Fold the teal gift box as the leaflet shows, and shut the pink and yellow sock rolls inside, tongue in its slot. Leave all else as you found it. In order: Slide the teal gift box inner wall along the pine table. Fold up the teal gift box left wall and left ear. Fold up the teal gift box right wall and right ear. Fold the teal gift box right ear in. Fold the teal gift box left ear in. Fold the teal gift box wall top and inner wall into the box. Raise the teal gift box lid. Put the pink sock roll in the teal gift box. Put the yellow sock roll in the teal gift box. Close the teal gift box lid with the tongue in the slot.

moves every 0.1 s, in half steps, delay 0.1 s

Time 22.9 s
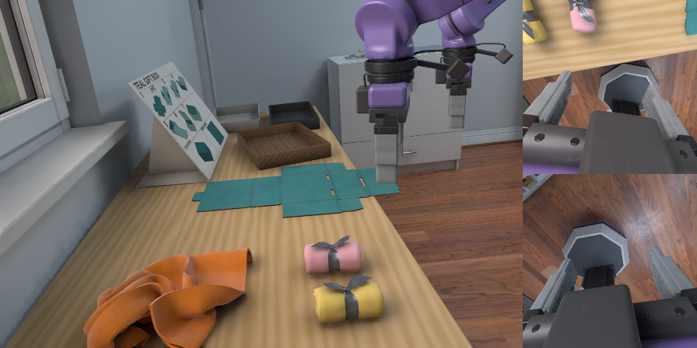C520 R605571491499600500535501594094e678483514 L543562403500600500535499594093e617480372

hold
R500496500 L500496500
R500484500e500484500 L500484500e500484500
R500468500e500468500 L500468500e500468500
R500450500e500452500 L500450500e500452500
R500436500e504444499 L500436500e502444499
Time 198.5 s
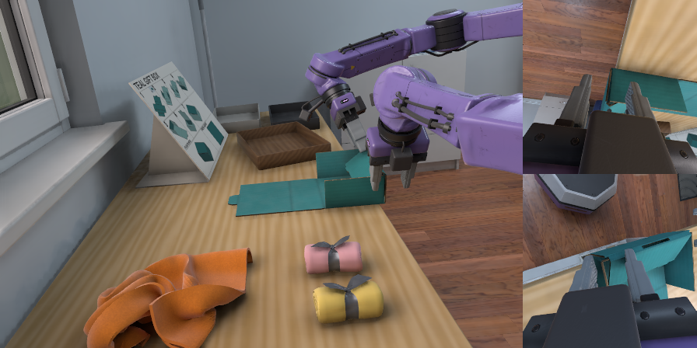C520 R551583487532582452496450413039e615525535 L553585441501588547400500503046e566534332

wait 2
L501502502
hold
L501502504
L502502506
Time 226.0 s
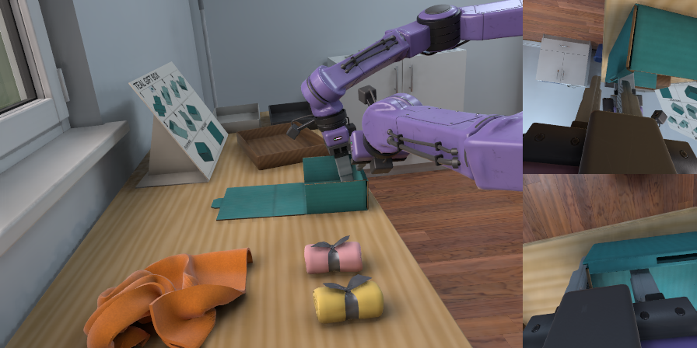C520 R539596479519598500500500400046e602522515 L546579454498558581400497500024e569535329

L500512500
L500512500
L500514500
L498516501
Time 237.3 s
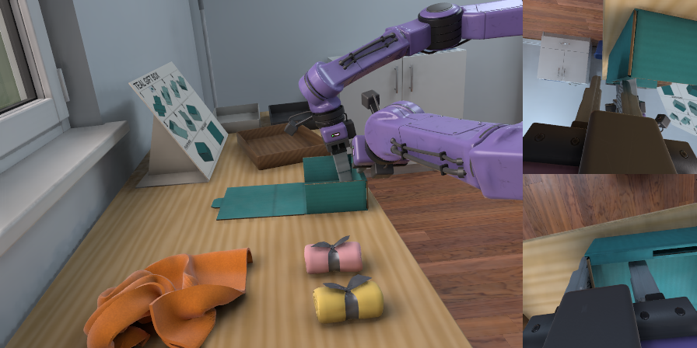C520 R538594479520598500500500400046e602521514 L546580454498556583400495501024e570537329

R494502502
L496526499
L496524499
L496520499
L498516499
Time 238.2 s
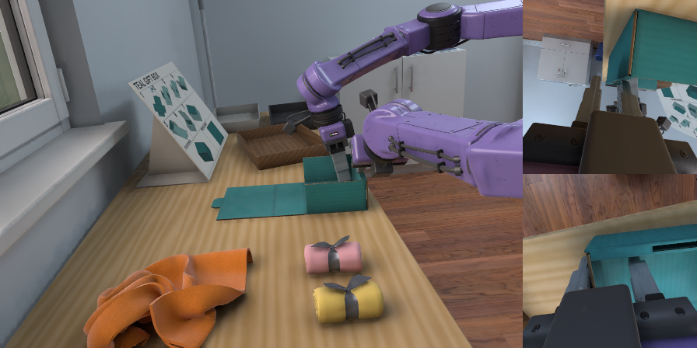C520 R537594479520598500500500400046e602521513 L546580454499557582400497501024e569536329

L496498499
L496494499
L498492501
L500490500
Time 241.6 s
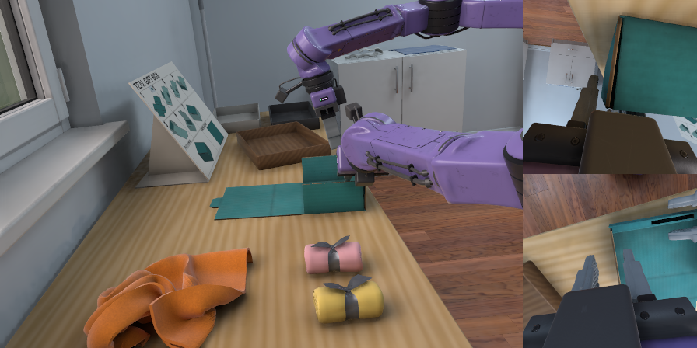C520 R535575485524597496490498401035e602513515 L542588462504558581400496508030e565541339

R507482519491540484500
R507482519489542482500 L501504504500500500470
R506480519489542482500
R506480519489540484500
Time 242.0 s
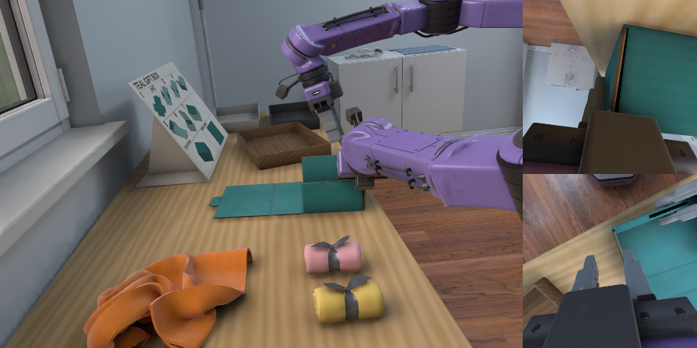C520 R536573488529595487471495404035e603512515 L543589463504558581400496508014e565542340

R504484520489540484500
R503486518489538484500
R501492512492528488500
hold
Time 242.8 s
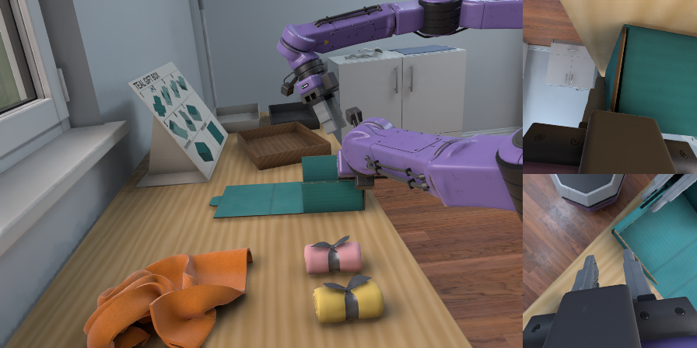C520 R537570492534589470444494417035e603513516 L543589463504558581400496508014e565542340

R495496506493526491500 L502498499500500506500
R495496510492536486500 L503498497499500511500
R493496510489540484500 L505496496500500515500
R493498510489540484500 L505496494502500520500
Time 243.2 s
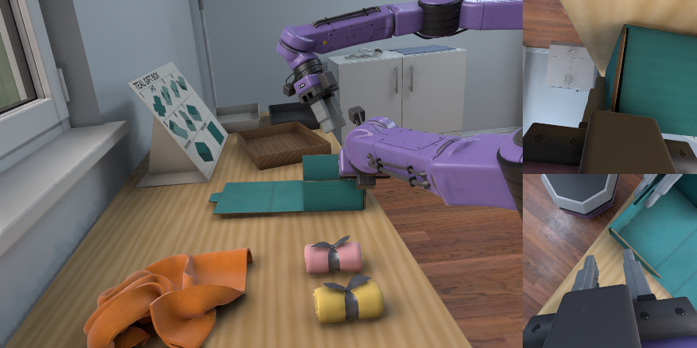C520 R536569493534586461431494428035e602514516 L543589463502558581401491508014e565541339

R491496511489542484500 L507496494502500522500
R493496510489540484500 L506496492503500524500
R492496509491542482500 L507496490503500524500
R492496509491542482500 L507498488503500526500
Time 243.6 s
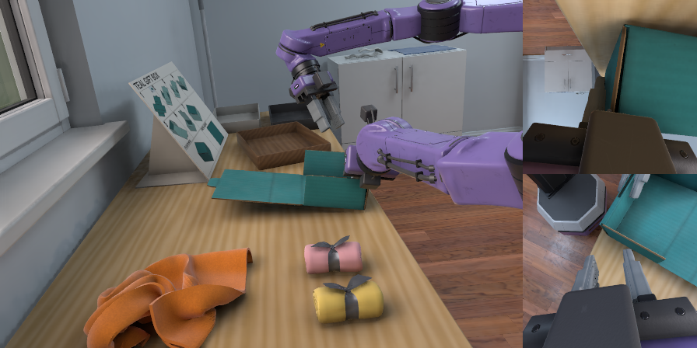C520 R534569495531580449416498446035e602517515 L544589462494557582403478508014e566540337

R490496509489540484500 L506500486503500526500
R490494509489540484500 L507500488503500524500
R489494512489540484500 L506500486503500524500
R489494512489542484500 L506500486503500524500
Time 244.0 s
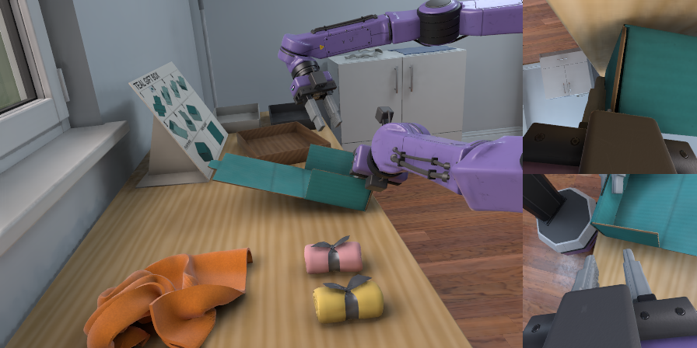C520 R533568496526575439407503464035e603518516 L545589460487555583406466508014e567541334

R487496512489540484500 L508500485503500526500
R489496512490538486500 L506500484503500526500
R489498512492534488500 L506500484503500526500
R492498509493528490500 L506500486502500522500
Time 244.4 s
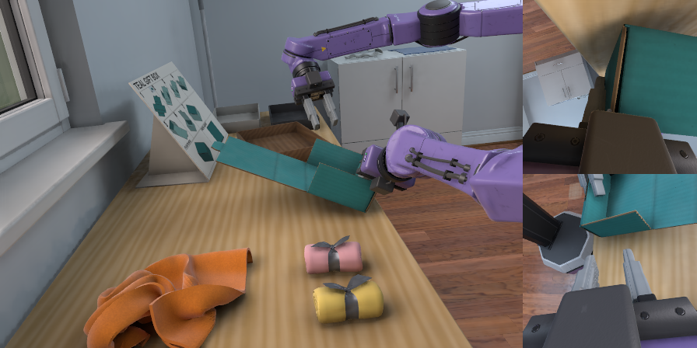C520 R531568498518570430402510485035e604519519 L546589458480551583412453507014e570543331

R493498506495520491500 L507500488502500520500
R497498503496512495500 L505500490501500516500
L504500493501500512500
hold
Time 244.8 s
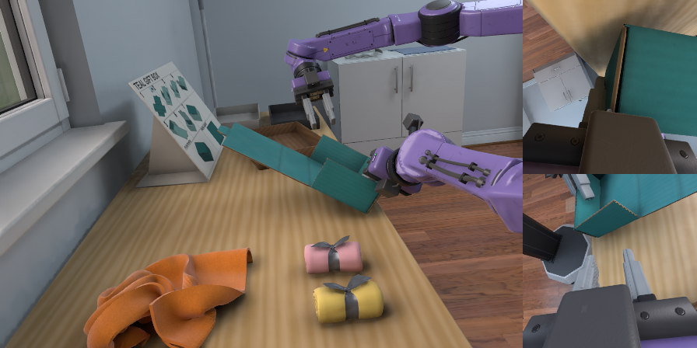C520 R530567499513567427401514496035e606519523 L547589455474548584418443507014e574545328

L501500498501500504500
hold
hold
hold
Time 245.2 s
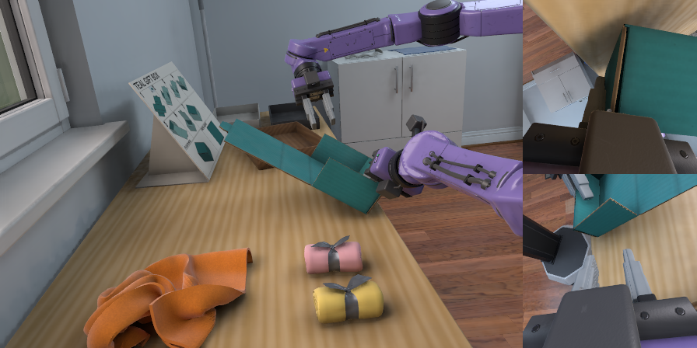C520 R530567499513567427401514496035e606519523 L547589455473547584419442506014e574545328

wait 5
R502498501 L502500501
R504498501e511502516 L505500503e500502500 B501500502
R509498504500502500500 L507500502e504510501 B503500505
R511500503 L511500503 B504500508
R516500506500502500500 L513500502500502500500 B505500511
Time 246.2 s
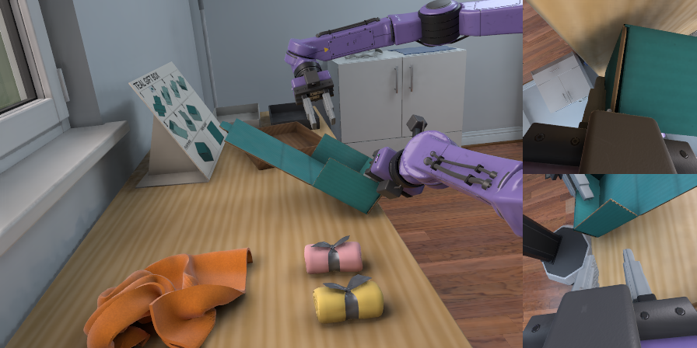C520 R530567499513567427401514495035e606519525 L546589455472547584419442506014e575546327

R523500508500504500500 L518500505500504500500 B506500513
R530498510 L521498508 B508500515
R534500517500506500500 L525500516500506500500 B509500517
R540500522500506500500 L531500520500506500500 B510500519
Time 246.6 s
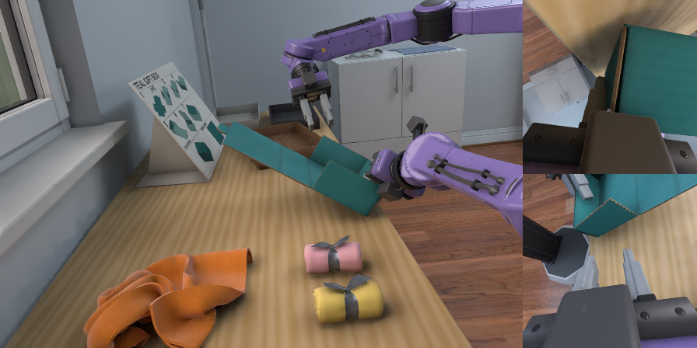C520 R528567496514567427401514494035e604517532 L546589452471547583419442504014e576547325

R543500527500508500500 L533500522500508500500 B511500521
R550498529500508500500 L536500525500508500500 B512500522
R554500535500508500500 L539500528500510500500 B512500523
R557500538500510500500 L540500532500510500500 B512500524
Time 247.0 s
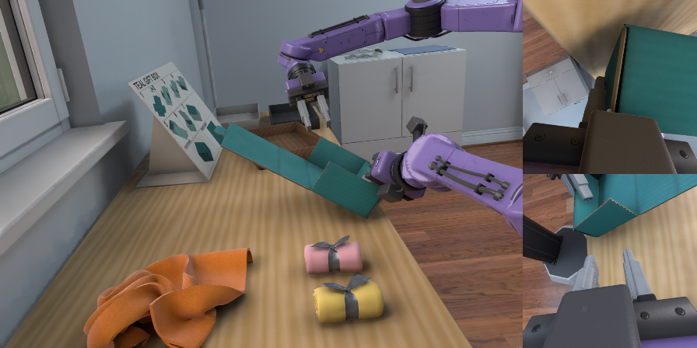C520 R527567494515567427401514492035e602515538 L545589451469547583418442503014e577548324

R560500541499510498500 L543498533500512500500 B513500525
R562498541499512498500 L543498535501512502500 B513500526
R560498543499512498500 L543500535501512502500 B513500526
R563500544500512500500 L544500537500512500500 B513500525
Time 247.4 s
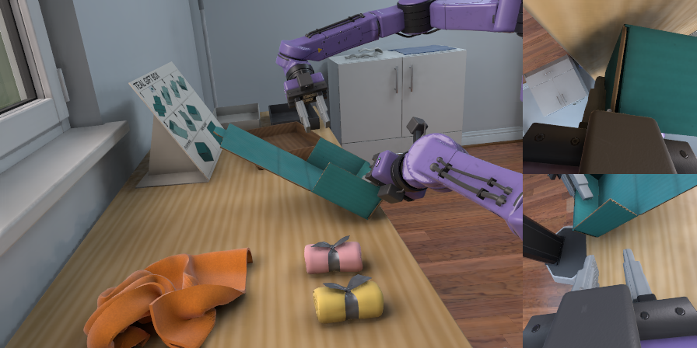C520 R526567493516567428401514491035e599513545 L545589450469547582418442502014e577550323

R563498546500510500500 L545500539500512500500 B513500524
R561500547500510500500 L543498540500512500500e489518526 B513500524
R559500546500510500500 L542500538500512500500e491518526 B512500523
R556500544500510500500 L540498536500512500500e490516524 B511500521
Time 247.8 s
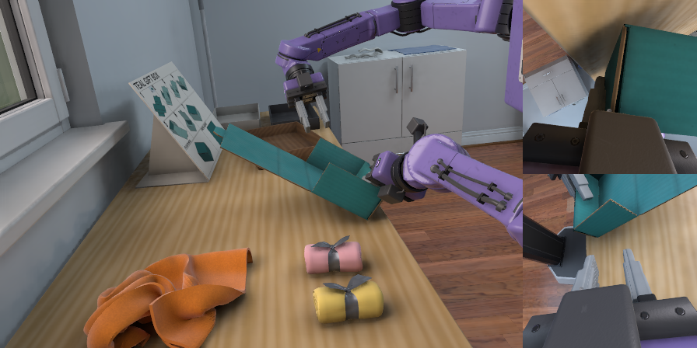C520 R526567493516567428401514491035e598512551 L545589450468547582419442502014e577553322

R556500542500510500500 L537500535500512500500 B510500519
R551498541499510498500 L535498536500512500500 B510500518
R546500539499510498500 L532500532500510500500 B509500516
R541500534499510498500 L527500530500510500500 B507500514
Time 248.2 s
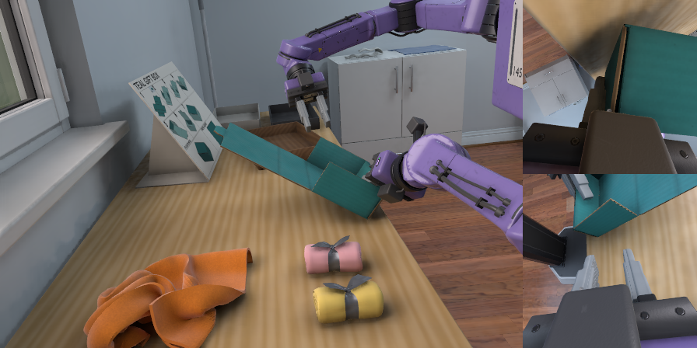C520 R527567494515567428401514491035e598513556 L545589451469547583419442503014e576555323

R536500531500508500500 L524500526500508500500 B505500511
R533498528500506500500 L521498523500508500500 B504500508
R528500525500506500500 L516498520500506500500 B503500505
R519500522 L509500516500506500500 B502500503
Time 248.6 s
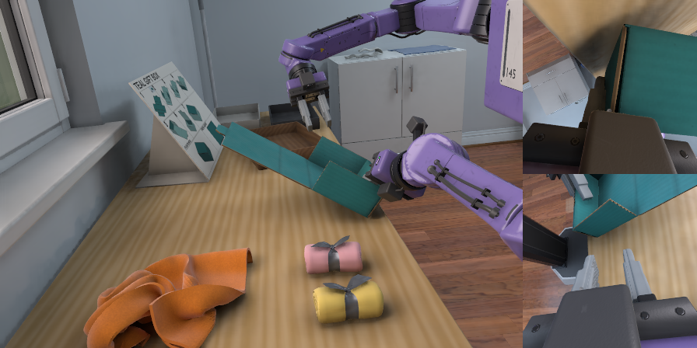C520 R528567496514567427401514493035e600514558 L546589452470547583418442504014e575556324

R513500515500504500500 L506500513
R510500512 L505500509
R507500509500502500500 L504498507501502502500
R506500507 L504500505
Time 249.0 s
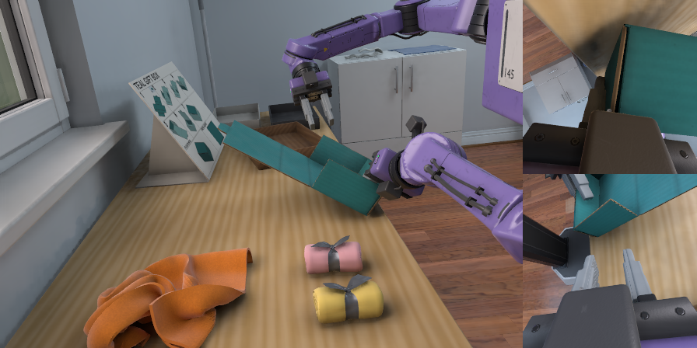C520 R529567498513567427401514495035e603515559 L546589454472547583419442506014e574556325

L501500504
hold
hold
hold
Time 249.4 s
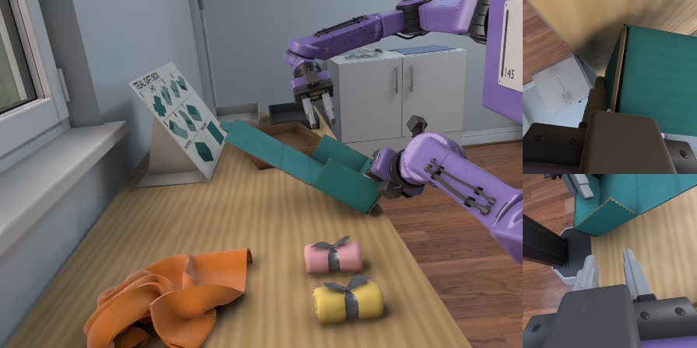C520 R530567499513567427401514495035e604515560 L547589455472547584419442506014e574556326

R496500501497502497491
R492498500496504493500
R484498501492506488500
R477494498489508484500
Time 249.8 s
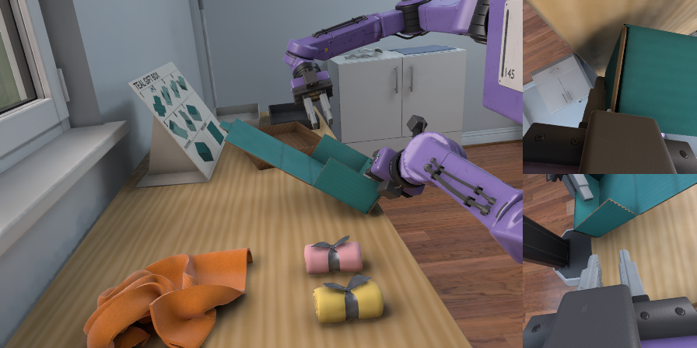C520 R529567499514565426401517497026e602515559 L547589455472547584419442506014e574556326

R472492496486512479500
R467490495483514476500
R465490493482514474500
R462490492482514472500
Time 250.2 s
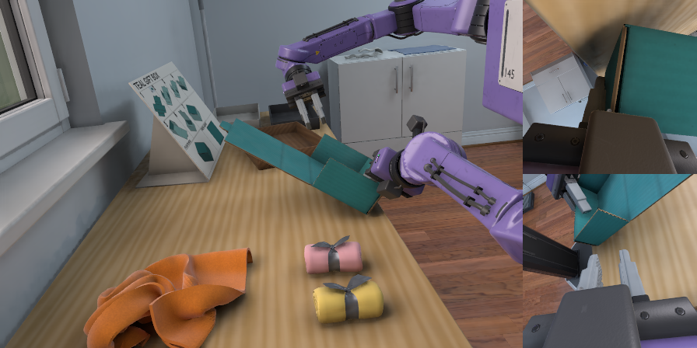C520 R524566499516557419404529501026e596514557 L547589455472547584419442506014e574556326

R462492492482514472500
R463492494482516472500
R463494494480516473500
R463494494480516474500
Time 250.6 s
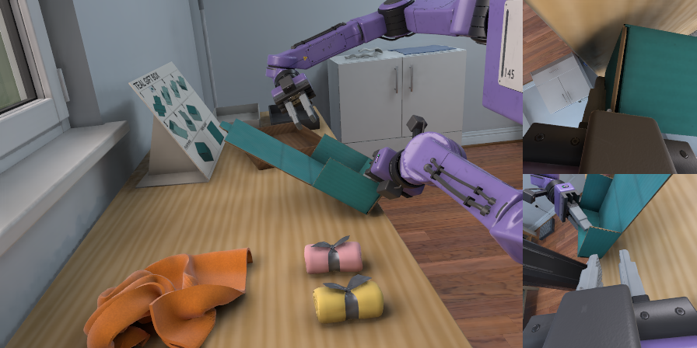C520 R519565498518547414409542505026e591515555 L547589455472547584419442506014e574556326

R461496488482516474500
R460496482482516474500
R456496477482516472500
R454496478482514472500
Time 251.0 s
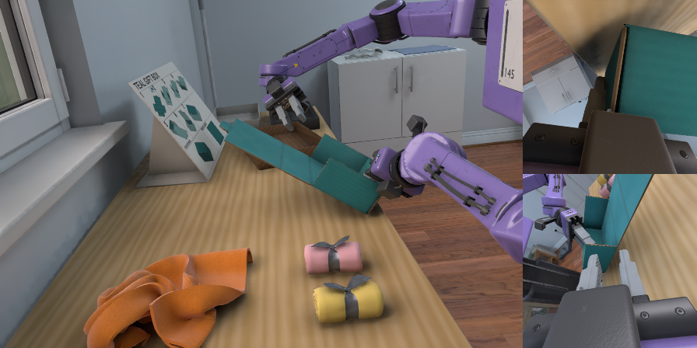C520 R513564496516535408417556507026e585516551 L547589455472547584419442506014e574556326

R452498476480516473500
R452500476480516473500
R449498475480516473500
R450496477482514474500
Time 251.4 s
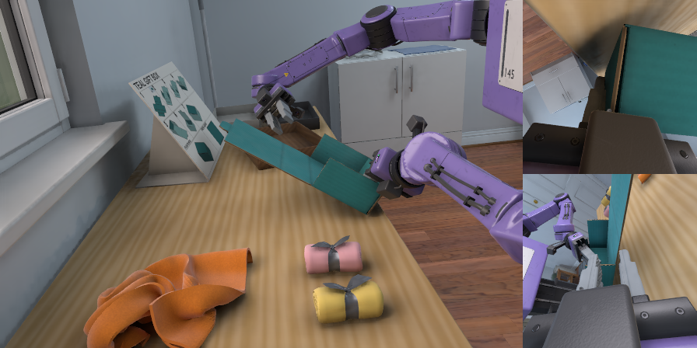C520 R504564491512521403429571506026e576521545 L547589455472547584419442506014e574556326

R452496478483514476500
R457500481485512477500
R464500483486512481500
R473500487490508486500
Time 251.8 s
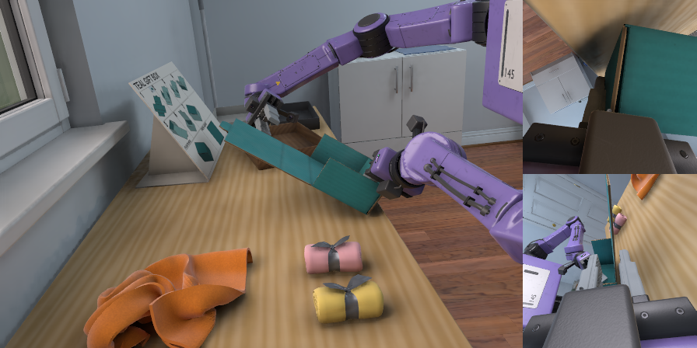C520 R497564488508511401440580504026e571525539 L547589455472547584419442506014e574556326

hold
R493498496
R498500499499502498500
hold
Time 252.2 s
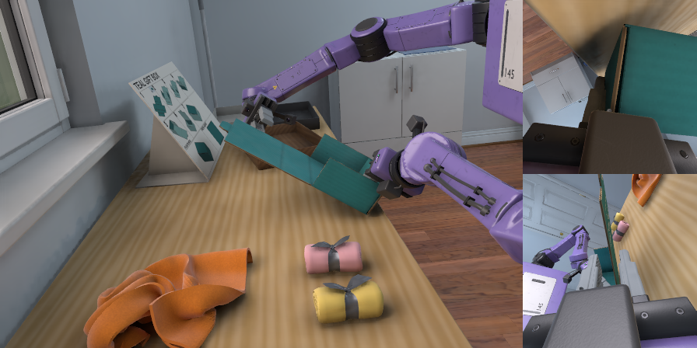C520 R495564487506508401442582503026e569526538 L547589455472547584419442506014e574556326

R500500500
hold
R501500498
R502500493
R503500489
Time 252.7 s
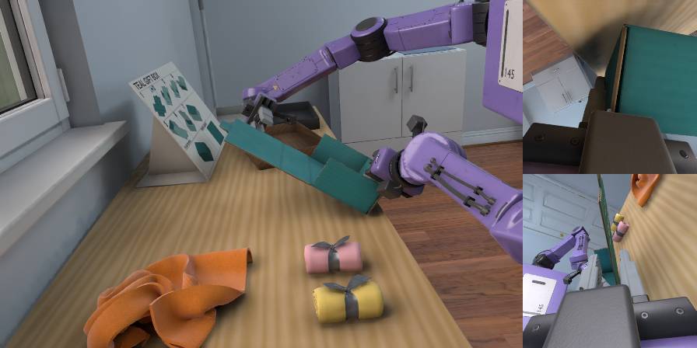C520 R495564487506508401443582504026e570526538 L547589455472547584419442506014e574556326

R503500482
R504500478499500498500
R505500474
R504498470
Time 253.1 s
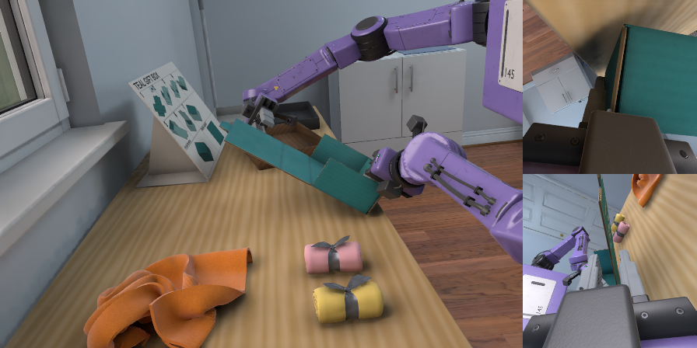C520 R496564484506508401444582504026e570525538 L547589455472547584419442506014e574556326

R503498468
R503498468
R502500470
R502502477
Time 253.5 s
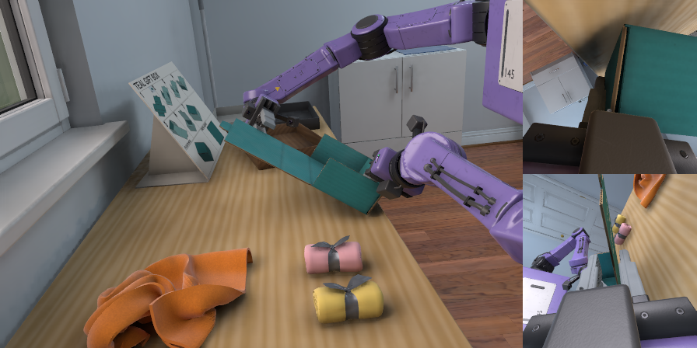C520 R497564478506508401444583503026e570524538 L547589455472547584419442506014e574556326

R501502483
R503500489
R502500493
hold
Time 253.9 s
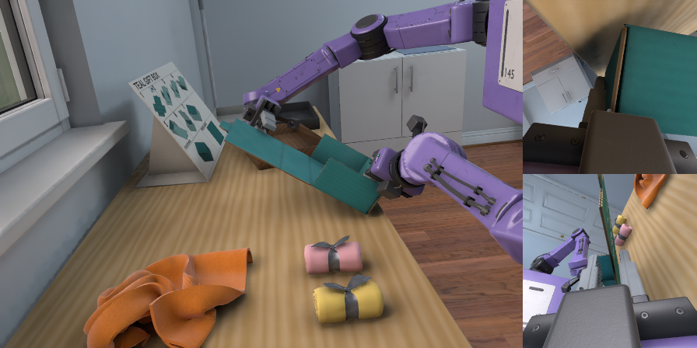C520 R497564476506508400444583503026e570524538 L547589455472547584419442506014e574556326

hold
R500500500499500498483
hold
hold
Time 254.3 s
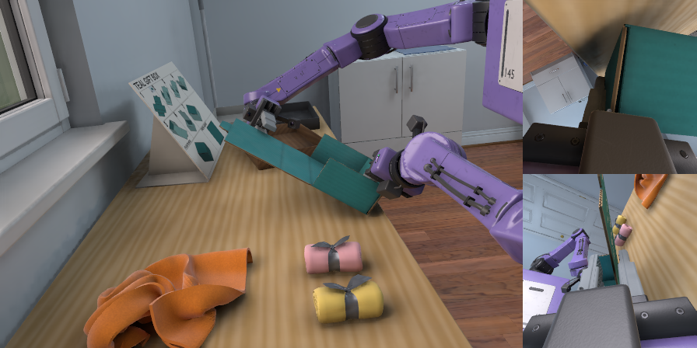C520 R497564476506508400444583503007e570524538 L547589455472547584419442506014e574556326

hold
hold
R500500500500500500493
hold
hold
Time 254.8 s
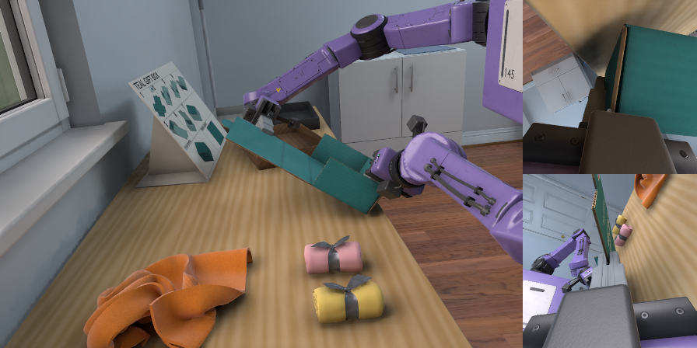C520 R497564476506508400444583503002e570524538 L547589455472547584419442506014e574556326

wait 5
R504496499502500506500
R506492500501500510500
R510488499502500516500
R514486498501500518500
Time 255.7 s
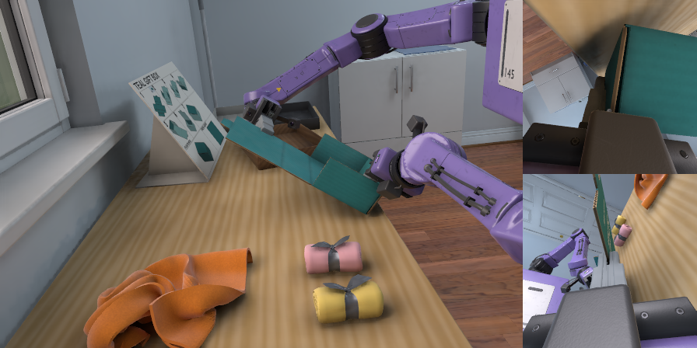C520 R497564476505509401442582504002e570524539 L547589455472547584419442506014e574556326

R514482498502498522500
R516482498503498526500
R518480497503498530500
R520480498503500532500
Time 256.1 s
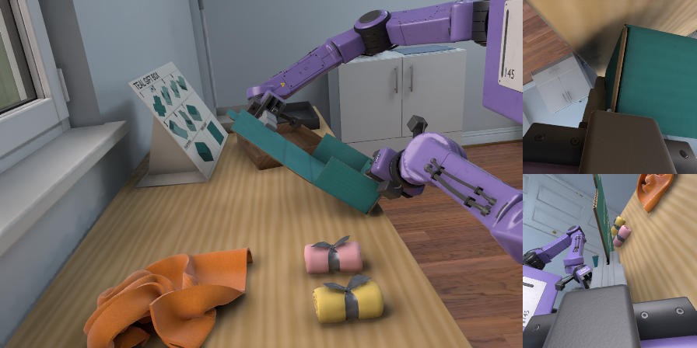C520 R499561476504510401433574505002e573522542 L547589455472547584419441506014e574556326

R524480497504500534500
R528478496504500536500
R532478495503498539500
R534480494503498541500
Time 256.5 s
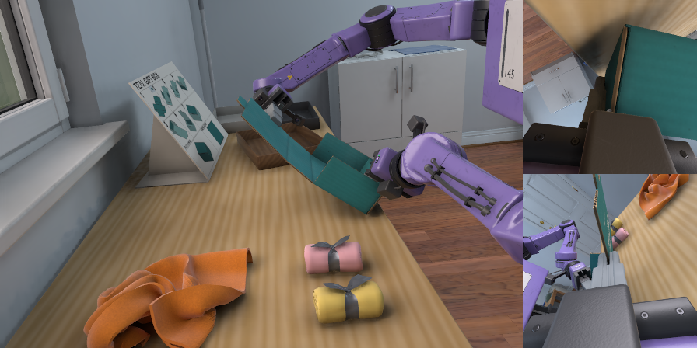C520 R503558476501513401419558506002e579519547 L547589455472547584419441506014e574556326

R538480495504498543500
R541482497504498544500
R543484496504498544500
R544486496505498546500
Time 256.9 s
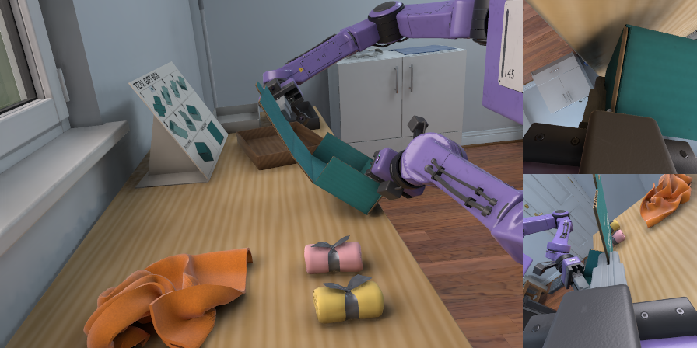C520 R508554475498514401407537507002e586517552 L547589455473547584419441506014e574556326

R546490495505498546500
R546492495505500546500
R546496495505500546500
R547498497505498546500
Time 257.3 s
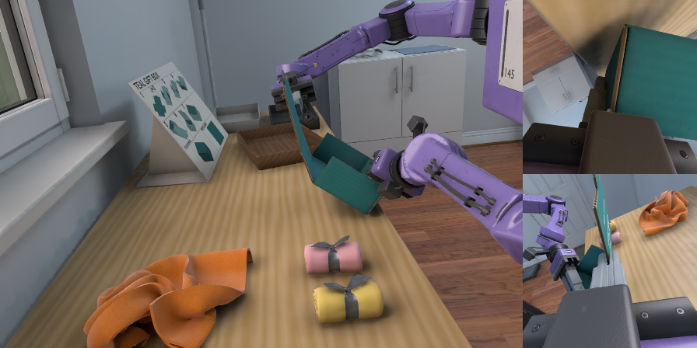C520 R515552475494516401401512508002e595517557 L547589455473547584419442506014e574556326

R545500497505498546500
R543502498505498546500
R543506496504500544500
R541508497504500543500
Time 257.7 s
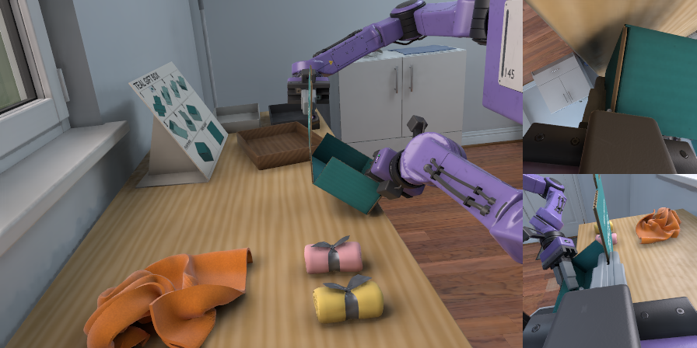C520 R521552474490515402401488508002e601518559 L547589455473547584419442507014e573556326

R539512497505500540500
R536512496505500540500
R534514496505498538500
R530516496504498536500
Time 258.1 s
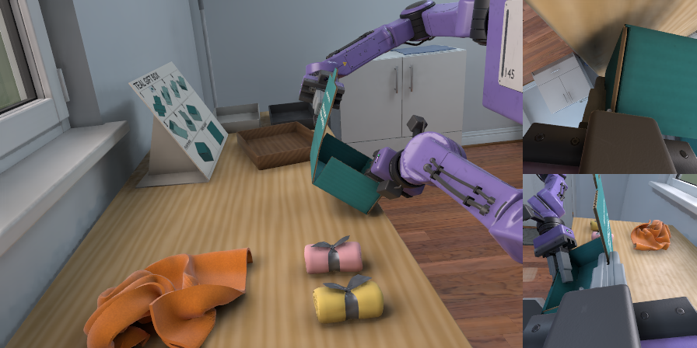C520 R528553474486515402408462508002e610520561 L547589455473547584419442507014e573556326

R528516496503500532500
R524514497504500528500
R522512498503500526500
R520510496502500522500
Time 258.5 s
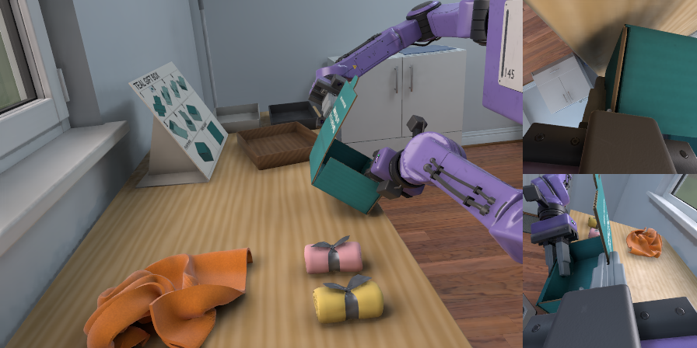C520 R532555474484513402415447507002e613520562 L547589455473547584419442506014e573556326

R518510497502500520500
R514510498502500516500
R510508499501500512500
hold
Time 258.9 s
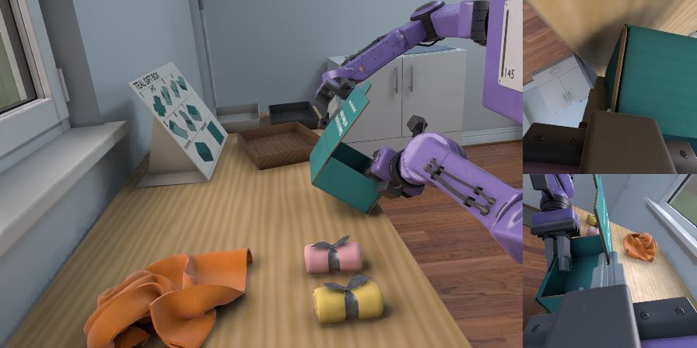C520 R535557473482512402422437506002e616521562 L547589455472547584419442506014e574556326

hold
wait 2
R499500498
R498498499501500502500
R496498499502500506500
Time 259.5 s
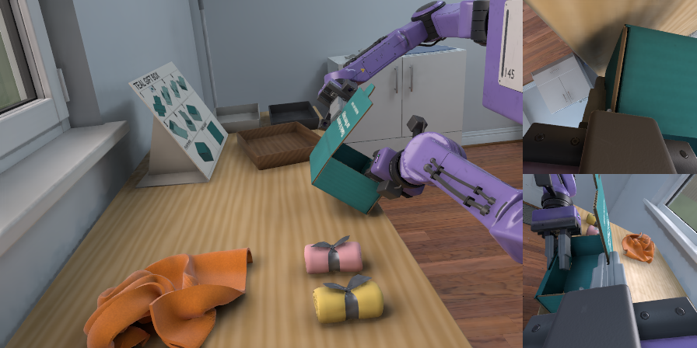C520 R535557473482512402424435506002e616521562 L547589455472547584419442506014e574556326

R494498500502500508500
R494496500501500510500
R492496500501500512500
R490496501502500514500
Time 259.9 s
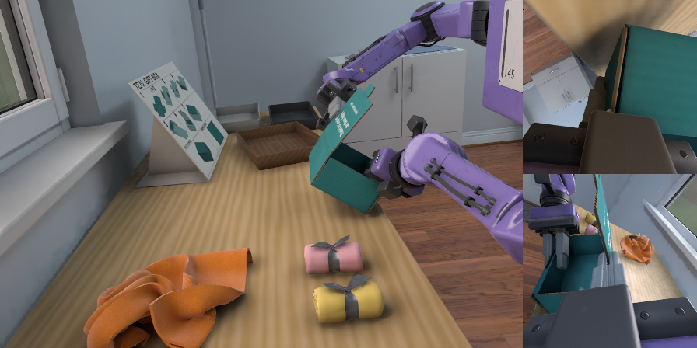C520 R534557473482512402426432506002e616521562 L546589455472547584419441506014e574556326

R488496501501500518500
R488498501502500522500
R488500501503502526500
R486502502503502530500
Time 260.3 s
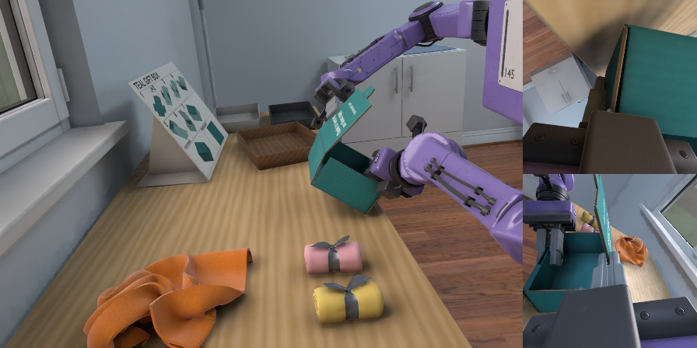C520 R533556473481511402433426505002e614521562 L546589455472547584419441506014e574557326

R484504502504502534500
R482506503504502536500
R480510504504502536500
R480512502504502536500
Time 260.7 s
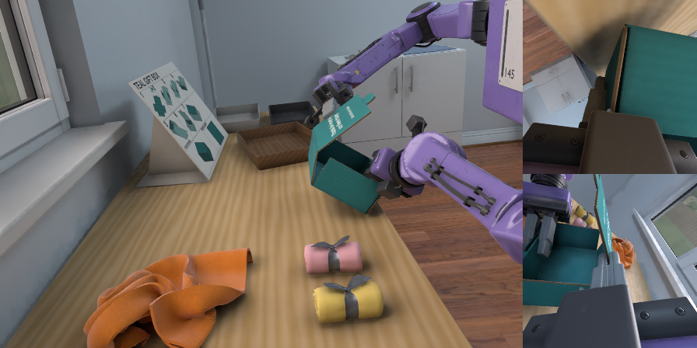C520 R530557473479508403449414504002e612521562 L546589455472547584419442506014e574556326

R480512502504502536500e484514496 Le501500502
R481512499503502532500e491526496 Le501500498
R484510501503502524500e499536496
R485510500502502520500e503542495
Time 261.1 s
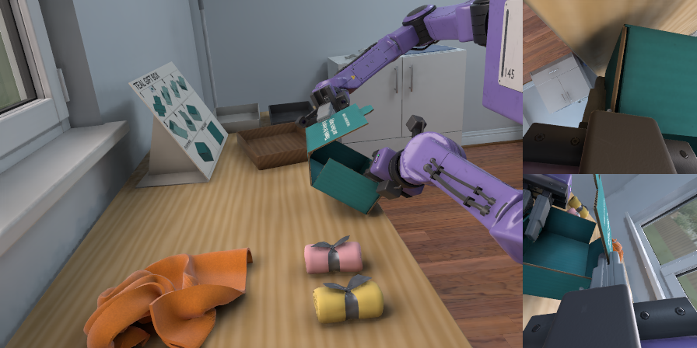C520 R527559473478506403465406502002e610524561 L546589455472547584419442506014e574557326

R486508502501502516500e505546494
R482510501501502518500e504550493
R478512504501502516500e500546492
R476514503502502514500e495542491
